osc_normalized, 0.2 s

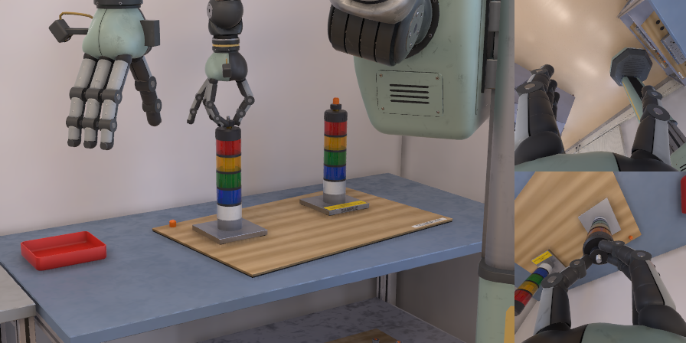R 556 -309 269, -1 0 -100, 86 51 -1, 19, tips 0 -21 144, 23 7 146, 0 16 147, -23 79 145. L 338 446 405, 0 0 -100, 0 -100 0, 126, tips 0 76 145, 23 -74 147, 0 -74 147, -23 -74 147. Base. Camera -246 1357 608, 39 -89 -24, -92 -40 0

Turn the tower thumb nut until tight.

[-0.017, -0.007, 0.001, -0.003, 0.001, -0.617, 0.71, 0.000, -0.039, 0.007, 0.000, 0.024, 0.010, 0.000, 0.038, 0.007, 0.000, 0.000, 0.000, 0.000, 0.000, 0.000, 0.000, 0.000, 0.000, -1.00, 0.000, 0.000, 0.000, 0.000, 0.000, 0.000, 0.000, 0.000, 0.000, 0.000, 0.000, 0.000, 0.000, 0.000, 0.000]
